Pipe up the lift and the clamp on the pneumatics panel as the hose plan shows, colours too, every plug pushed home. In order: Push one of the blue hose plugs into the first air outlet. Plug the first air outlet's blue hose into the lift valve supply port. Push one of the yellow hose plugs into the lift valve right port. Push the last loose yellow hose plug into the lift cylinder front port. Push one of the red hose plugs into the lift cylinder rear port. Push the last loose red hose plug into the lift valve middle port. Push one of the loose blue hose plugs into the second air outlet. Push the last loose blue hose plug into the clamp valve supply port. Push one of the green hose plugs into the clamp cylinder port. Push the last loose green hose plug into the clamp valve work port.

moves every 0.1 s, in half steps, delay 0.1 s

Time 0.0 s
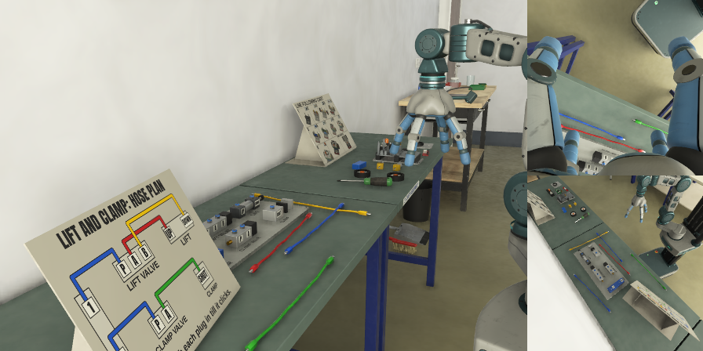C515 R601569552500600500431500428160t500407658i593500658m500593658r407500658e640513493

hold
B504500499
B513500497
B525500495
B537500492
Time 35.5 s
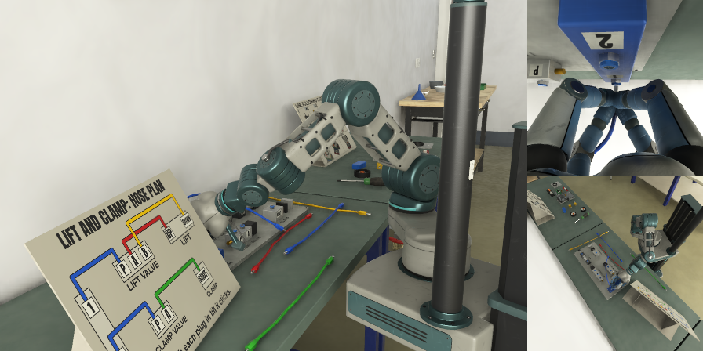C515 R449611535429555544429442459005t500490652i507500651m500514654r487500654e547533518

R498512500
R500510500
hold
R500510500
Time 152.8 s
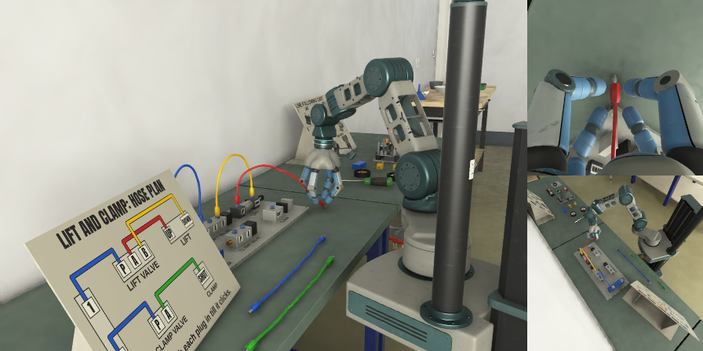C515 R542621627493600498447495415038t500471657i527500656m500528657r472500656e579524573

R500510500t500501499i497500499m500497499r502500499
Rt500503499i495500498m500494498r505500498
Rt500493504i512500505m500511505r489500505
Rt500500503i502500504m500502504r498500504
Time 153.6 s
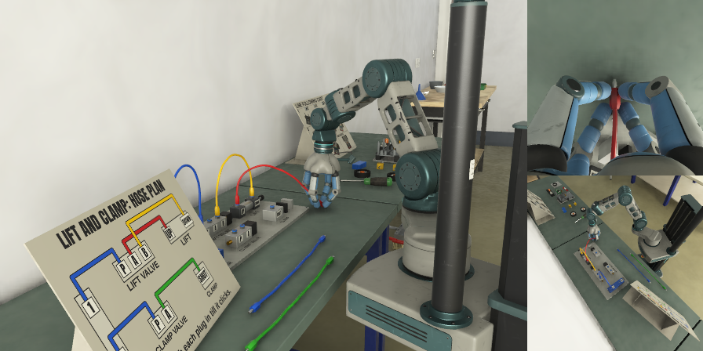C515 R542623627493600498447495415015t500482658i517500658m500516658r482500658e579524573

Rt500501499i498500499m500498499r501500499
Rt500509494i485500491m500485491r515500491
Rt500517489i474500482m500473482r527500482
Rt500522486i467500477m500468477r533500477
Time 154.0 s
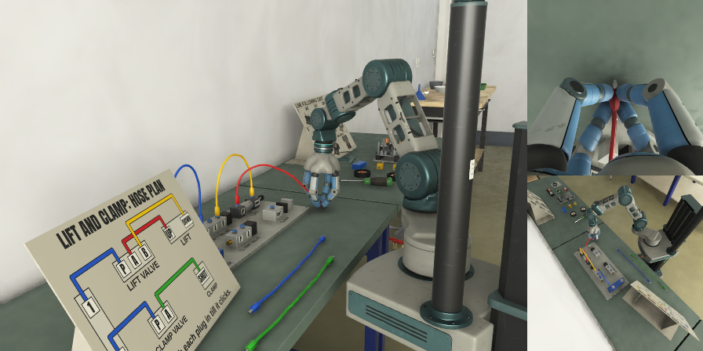C515 R542623627493600498447495416010t500484657i515500657m500514657r485500657e579524573

Rt500522486i467500476m500467476r534500476
Rt500522486i467500476r534500476
hold
Rm500468476
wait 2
R496492499
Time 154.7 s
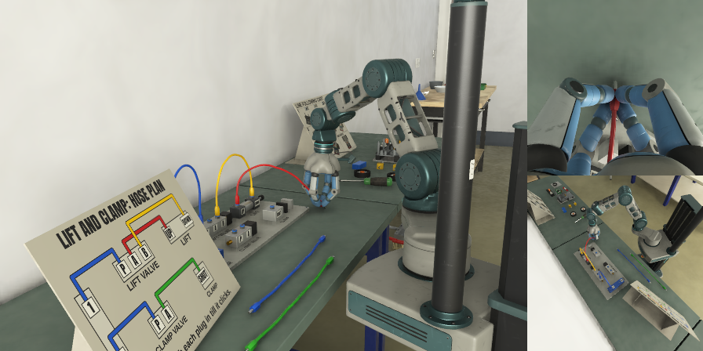C515 R542623627493600498447495415008t500485656i514500656m500513656r485500656e579524573

R493484495500502500500
R488474484501508496500
R485466467501512492500e496486471
R475458448504520488500
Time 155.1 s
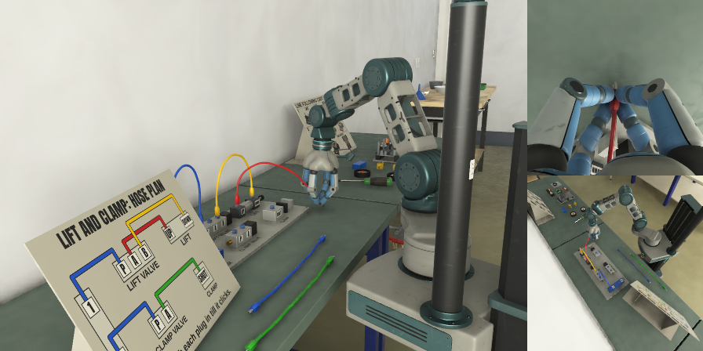C515 R540619624495600499444496418008t500485656i514500656m500513656r485500656e578522569

R468454430506528487500
R450460414508534487500
R438468402510540489500
R428476402515544496500
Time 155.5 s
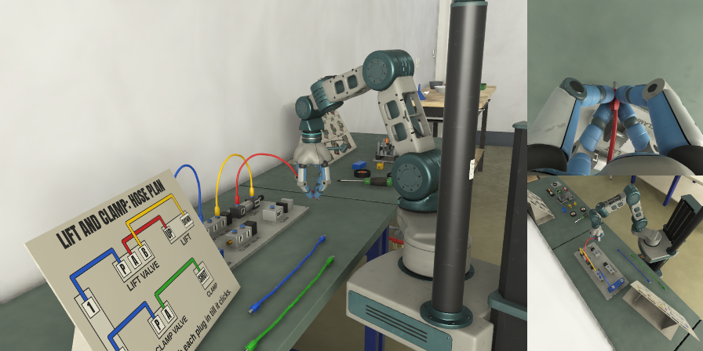C515 R533611611503600503429504429008t500486656i514500656m500513656r485500656e576518559

R421482407518544501500
R414482412521542507500
R407480417523540511500
R402480425522538515500
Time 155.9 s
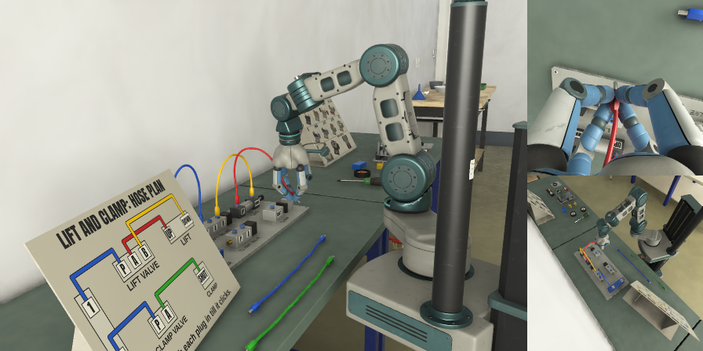C515 R514605589504598518409511460008t500486656i514500656m500512656r485500656e569514545

R399482434521536521500
R393482448518532527500
R389482459515530533500
R385488473513526536500
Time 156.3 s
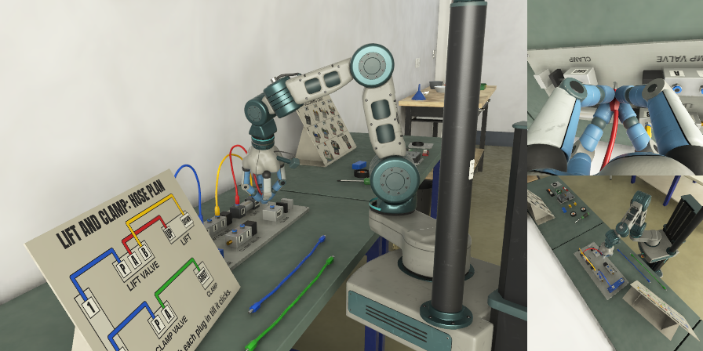C515 R492601576494595532401498486007t500486656i514500656m500512656r486500656e558514538

R387494483510522540500
R402502493509516538500m500469477r534499475
R419510498507512533500e470514500
R441516501504508525500
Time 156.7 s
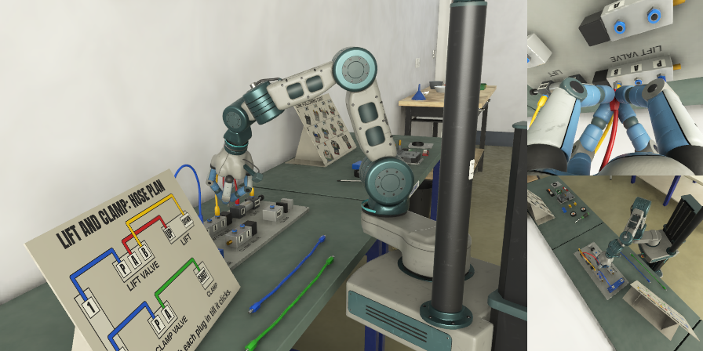C515 R471600573477589540403475500007t500486656i513500656m500512656r486500656e550516536

R461518502501504518500i467500476m500468476r533500476
R480516501500502510500
R493514503
hold
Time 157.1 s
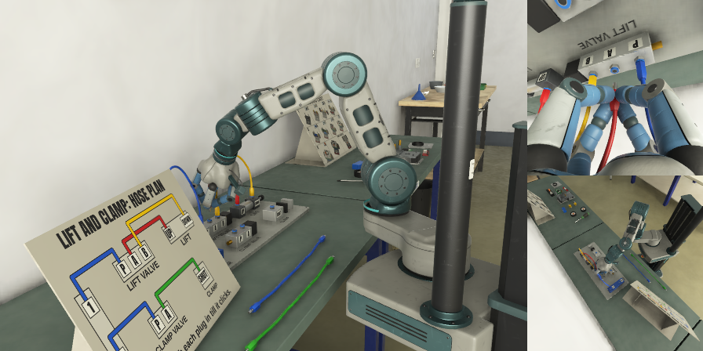C515 R461603573467584543408462504007t500486656i513500656m500512656r486500656e545518536

R502504502
hold
hold
R500506502
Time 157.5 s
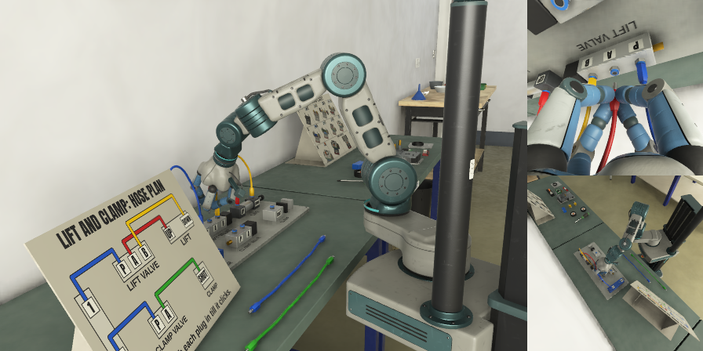C515 R461604574467584543408461504007t500486656i513500656m500512656r486500656e545519536

R500514502502500498500
R499520504503500496500
R497520504
R499518504
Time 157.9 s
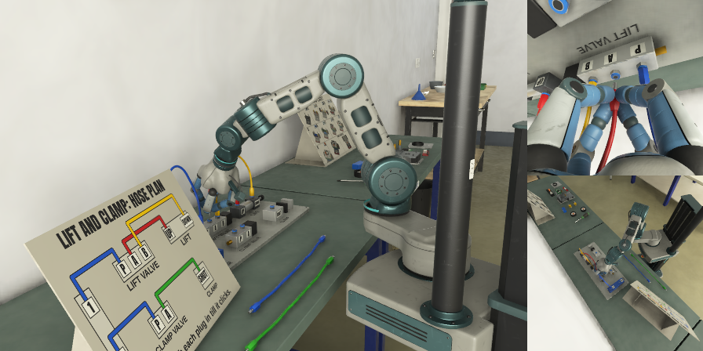C515 R461608574468584544407463504007t500486656i513500656m500512656r486500656e542520536

R502516500
R500514498
R500514498
hold
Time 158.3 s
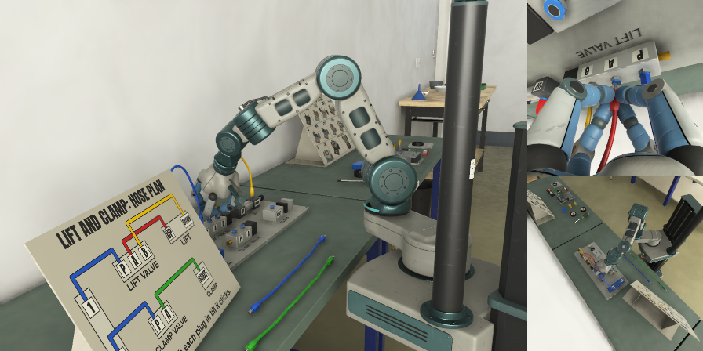C515 R461609574467584544408462504007t500486655i513500656m500512656r486500656e542520536

R500514500
hold
hold
hold
R500506500
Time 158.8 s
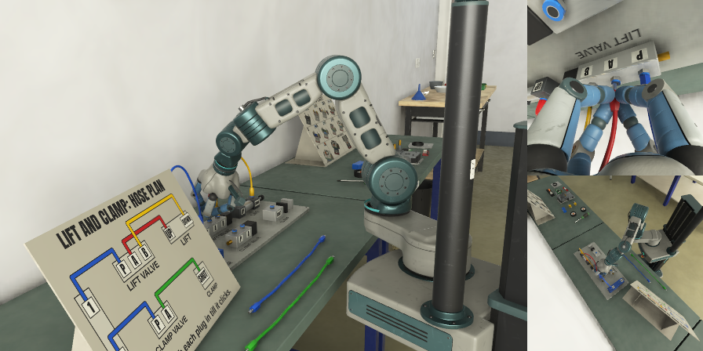C515 R461610574467583544408462504007t500486655i513500656m500512656r486500656e542520536

R498500500499500496500
R498498502493500493500
R498494500489500492500
R500500502493500495500
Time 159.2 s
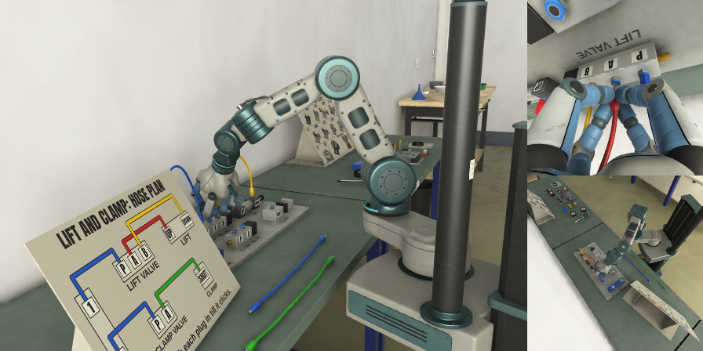C515 R461609574470585542407465504007t500486655i513500656m500512656r486500656e541520536

R498508500496498497500
R498512500
R500514500498500498500
R500516500
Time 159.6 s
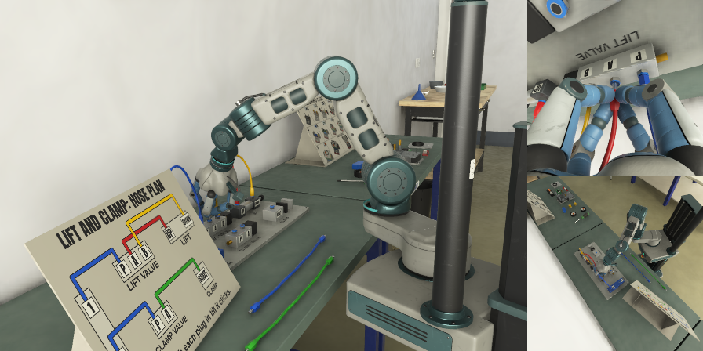C515 R460610574471587539406467505007t500486655i513500656m500512656r486500656e541520537

hold
hold
hold
hold
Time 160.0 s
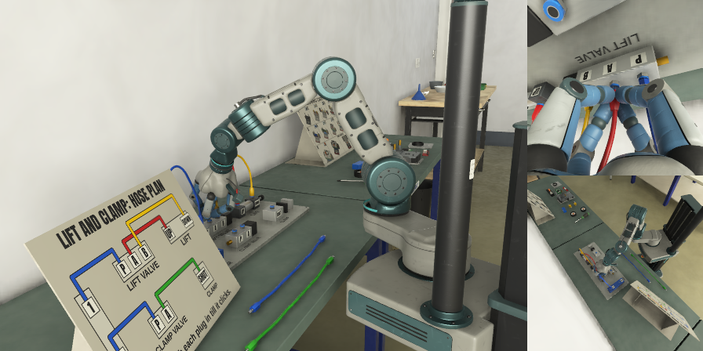C515 R460611574472588539406467506007t500486655i513500656m500512656r486500656e540521538

R500510500
R500518500
R500524500
R500526500
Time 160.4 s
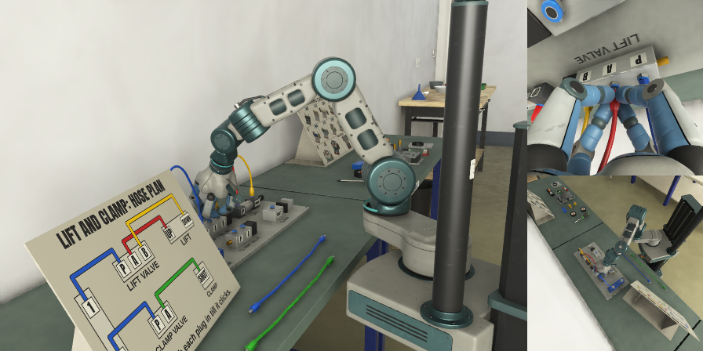C515 R460612574472588539406467506007t500486655i513500656m500512656r486500656e539521538

R500524500
hold
hold
hold
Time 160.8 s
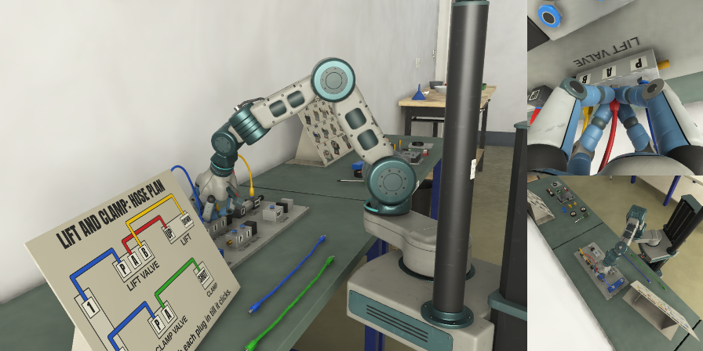C515 R460613574471587539406467506007t500486655i513500656m500512656r486500656e539521538

hold
R500506502t500518489i471500479m500472479r529500479
R500496500t500508495i485500490m500486490r515500490
R500494500t500489501i509500500m500510500r491500500
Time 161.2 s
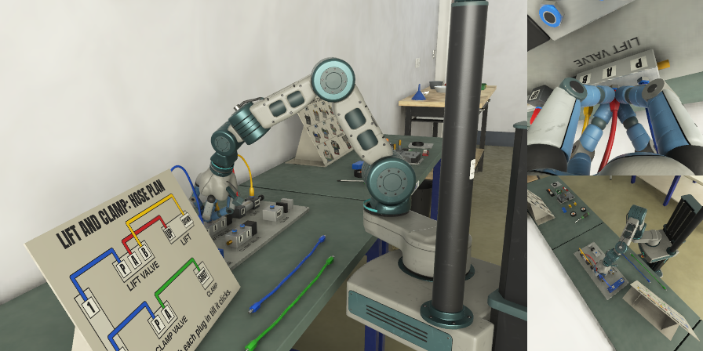C515 R460613574472588539406467506007t500486655i513500656m500512655r486500656e539521538

R502492498t500491502i510500501m500511502r491500501
R507486491t500479503i522500502m500523503r479500502
R515482482t500485502m500523502r479500502
R523476469t500491500i511500501m500520501r481500501
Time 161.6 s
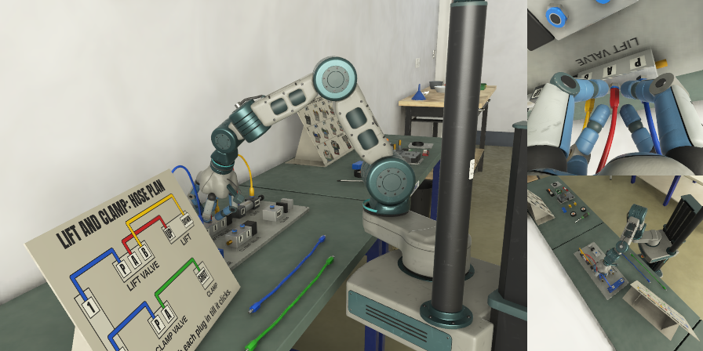C515 R462610572472588539406468505044t500468658i531500657m500531658r470500657e542520537

R528472462t500497500i504500500m500514500r486500500
R531474470495504503500t500497500i504500500m500512499r495500500
R529478482491506507500i503500500m500507499r502500500
R540474488484510512500
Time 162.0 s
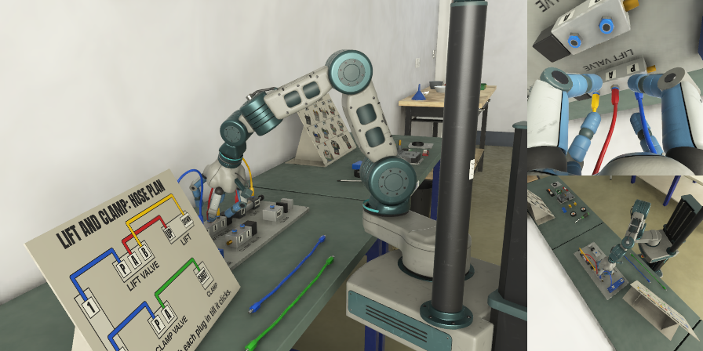C515 R468605566470588537407465509064t500463658i536500658m500547657r459500657e550516535

R555462482479514517500m500499500r504500500
R573446474472520522500m500496500
R586436466466524525500m500493501
R587432458462526525500m500492501
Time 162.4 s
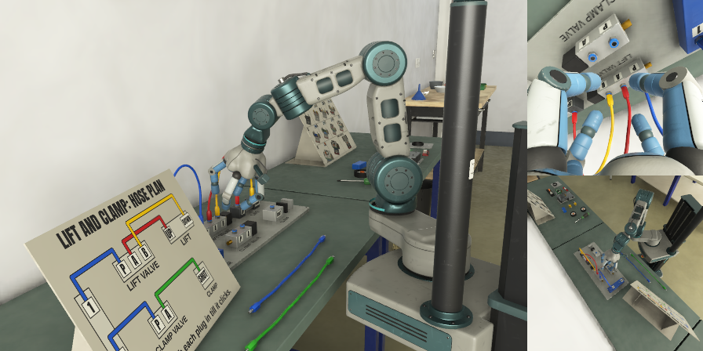C515 R480596561462589527414455526064t500463658i537500658m500546657r462500657e567513538

R580436449460526522500m500493501
R562446435459528516500m500495500
R544456422458530510500
R524472407456526499500
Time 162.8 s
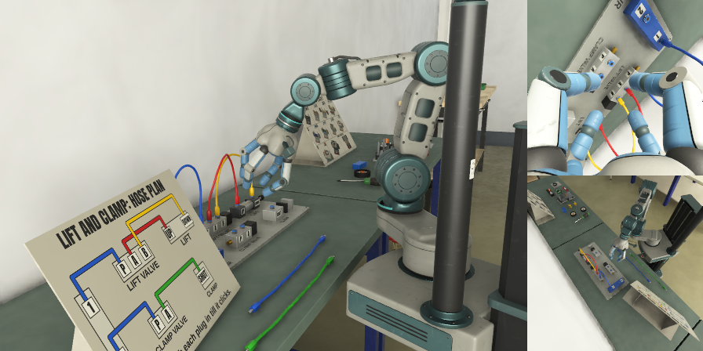C515 R496582546451587509432456559056t500463658i537500658m500538658r462500657e599515539

R507490396453522493500
R496510390451516487500
R493528388450510482500
R492544390450506482500
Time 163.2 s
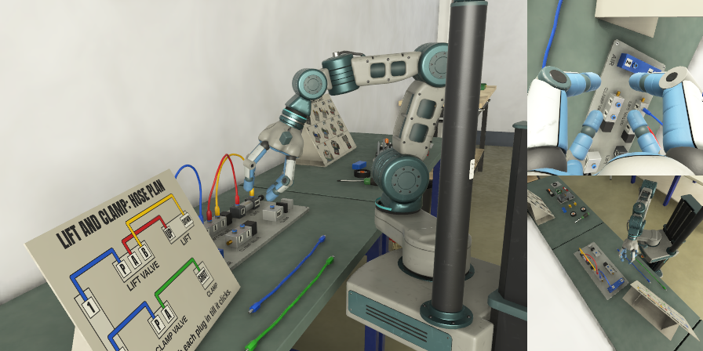C515 R497583523458590484439486578056t500463658i537500658m500538658r463500657e595514539

R494556394450504482500
R494562394450506484500
R494562394452510485500
R494560394458514486500
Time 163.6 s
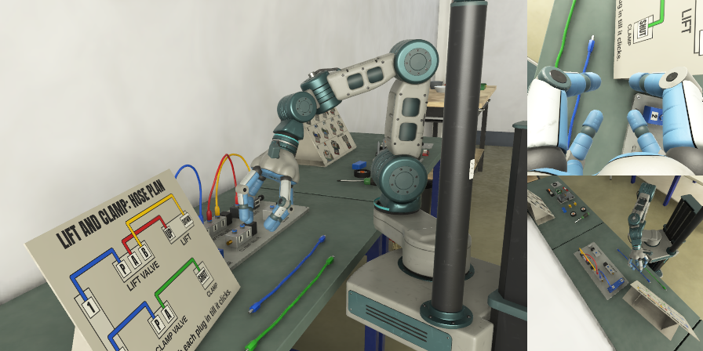C515 R496594502466585459443517580056t500463658i537500658m500538658r463500657e585513539

R493558400462516486500
R493550414467516489500
R492540430473514492500
R495528451481510495500e456510493
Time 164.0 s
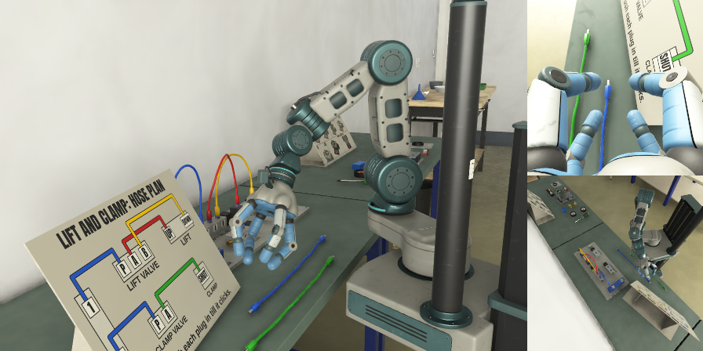C515 R495606480469574441456544578056t500463658i537500658m500538658r463500657e566513536

R497520467486506496500e472510498
R498510486
hold
hold
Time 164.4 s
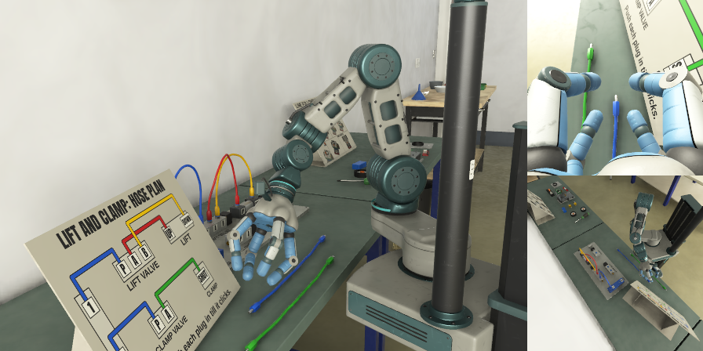C515 R494608476468571437460550577056t500463658i537500658m500538658r463500657e562514536

R500500500
R500502498t500506500i494500500m500495500r505500500
R499514496500502500500
R499526496t500506500m500495500
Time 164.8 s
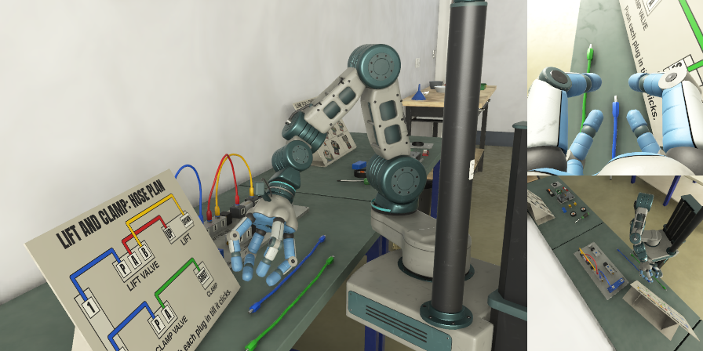C515 R494610475468571437460550577049t500467658i534500658m500535658r466500657e561515535

R495542493500502500500t500505500i494500500m500495500r505500500
R493550493m500495500r504500500
R495546495500502500500r504500500
R498536498t500504498i494500498m500494498r505500498
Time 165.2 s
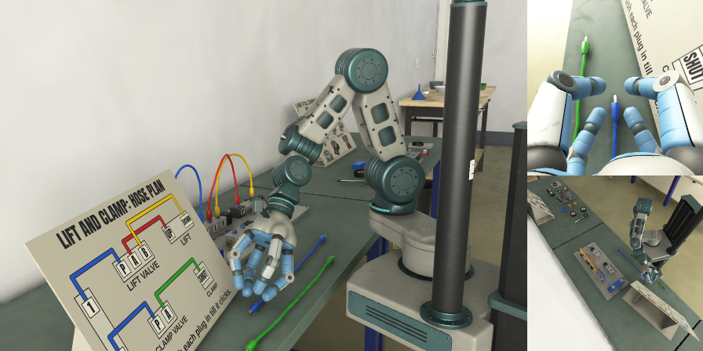C515 R493619474467571438461550577038t500472658i528500658m500529658r470500657e553517533

R502524500t500501500i500500499m500499500r502500500e486512498
R502516500i501500500e498514502
R502508502
Rt500505500i495500501m500496501r504500501
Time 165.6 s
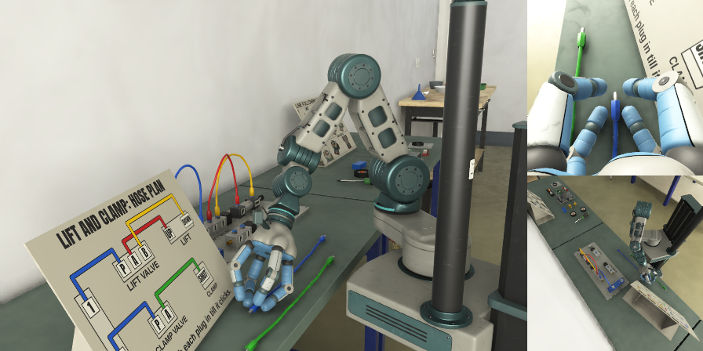C515 R493623474467571438461550577035t500473658i527500657m500527657r473500657e551519533

R498506500t500511500i489500501m500490501r510500501
R500510500t500507497i491500496m500492497r508500497
R500508500t500515492i478500488m500479489r521500489
Rt500523487i467500478m500468479r532500479
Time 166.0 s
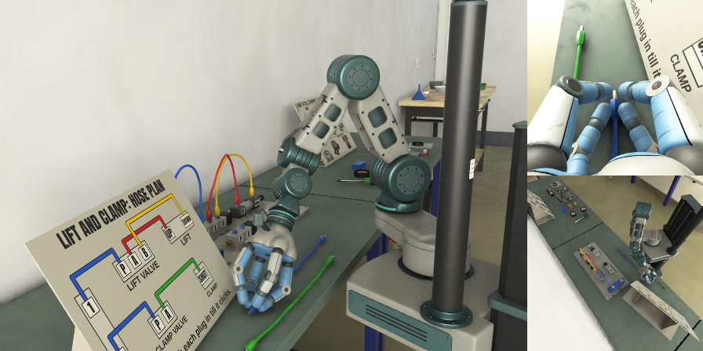C515 R493624474467571438461550577018t500481656i518500656m500519656r481500656e550520533

Rt500522488i470500480m500467478r532500479
Rt500513494i481500489m500473484r526500484
Rm500474483
Rt500514492i480500486m500471480r529500481
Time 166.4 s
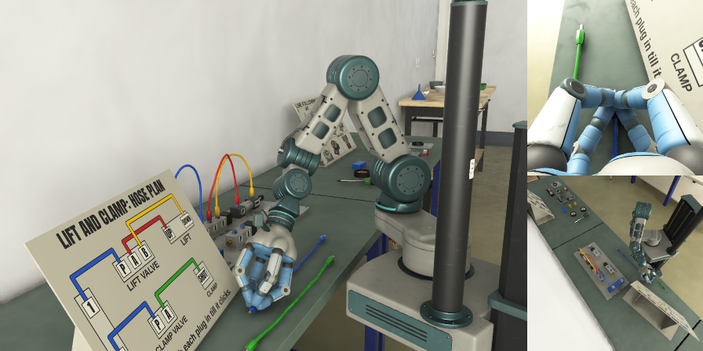C515 R493624474467571438461550577005t500490653i507500651m500514654r486500654e550520532

Rt500515490i479500484r529500479
Rm500470479
hold
Rt500515491
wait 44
R500498500
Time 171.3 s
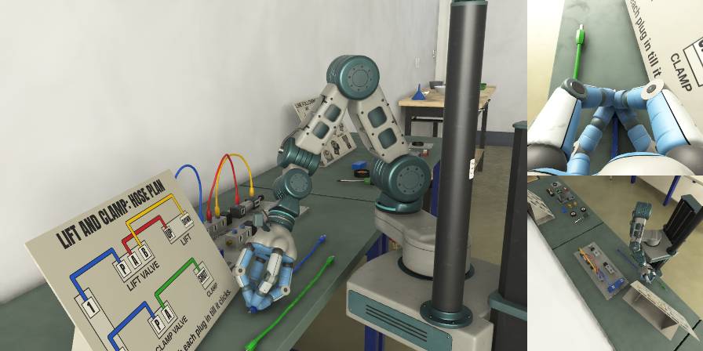C515 R493624474467571438461550578005t500490653i507500651m500514655r486500654e550520533

R500490500
R500476500
R500464500
R500464500
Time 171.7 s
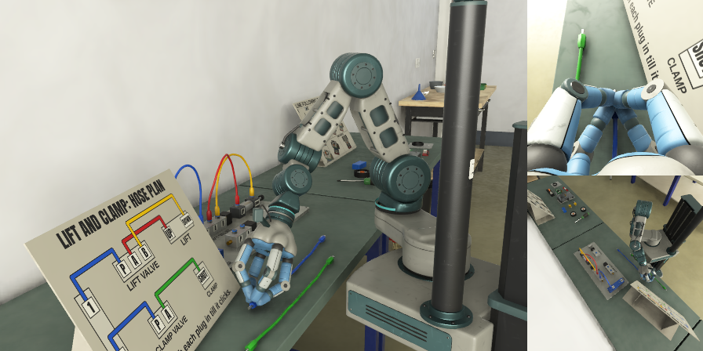C515 R494619474467571438461550578005t500490653i507500651m500514655r486500654e554518533

R500470500
R500484500
R500494500
hold
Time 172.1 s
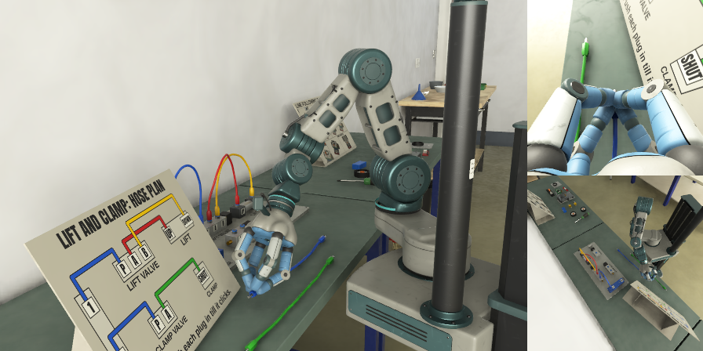C515 R493615474467571438461550577005t500490653i507500651m500514655r486500654e557517534

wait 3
R499498504504498503500
R499496510509494505500
R500494516517488509500
R501490522522484513500
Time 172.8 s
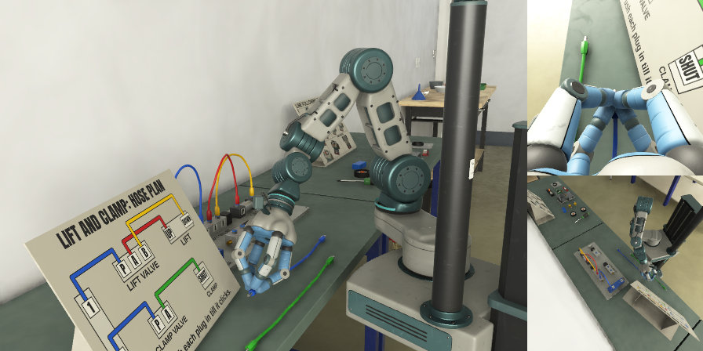C515 R493615475467572439459547578005t500490653i507500651m500514655r486500654e558516534

R501484531528478516500
R502480539536474519500
R500478542539470522500
R500478542541470522500
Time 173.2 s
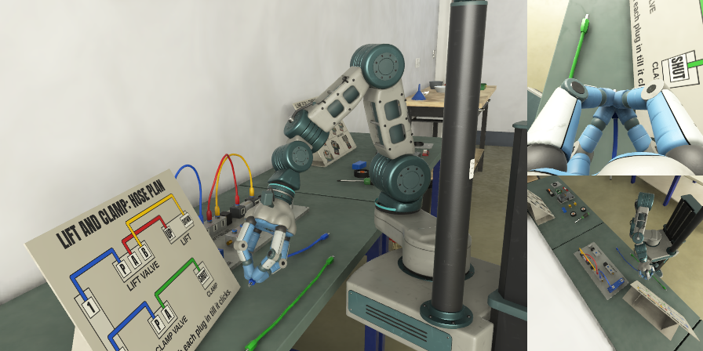C515 R494612483466581452439520577005t500490653i507500651m500514655r486500654e568514535

R498478542541470522500
R500480542541470522500
R497482548543470521500
R492482553543472521500
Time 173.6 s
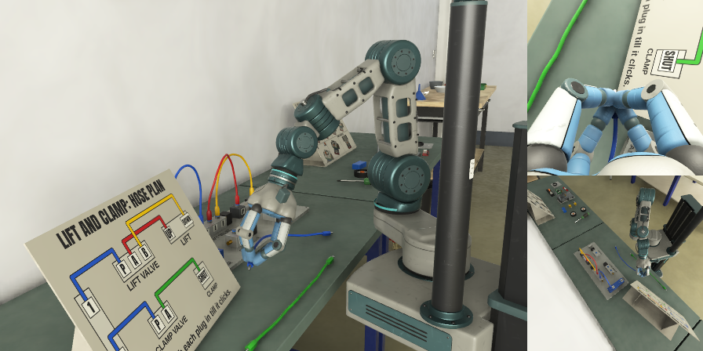C515 R493607493461587469422487562005t500490653i507500651m500514655r486500654e576512537

R483482562545476521500
R475482569547478521500
R469484570548480517500
R465486572550482516500
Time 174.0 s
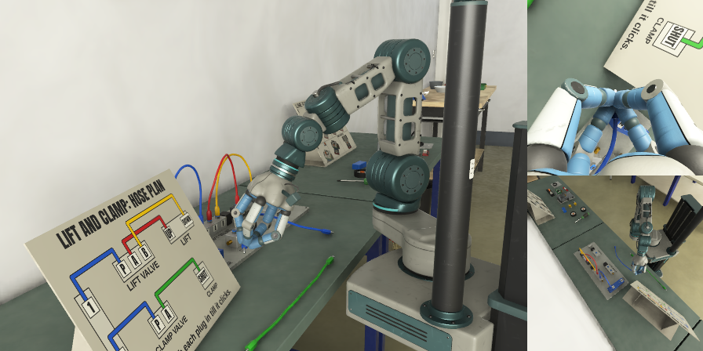C515 R490604505452587487417461540005t500490653i507500651m500514655r486500654e579512538

R462490567551482512500
R461494559551482508500
R459496546554482506500
R461500533554482506500
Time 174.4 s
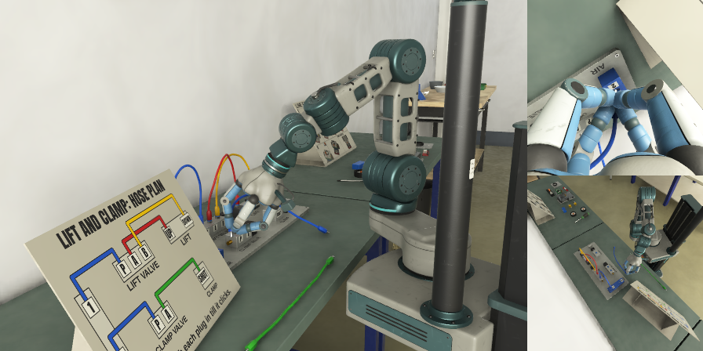C515 R481601522445582514418443507005t500490653i507500651m500514655r486500654e572512535

R461502518551482508500
R462504510547482507500
R465512503541484508500
R470518498533488509500
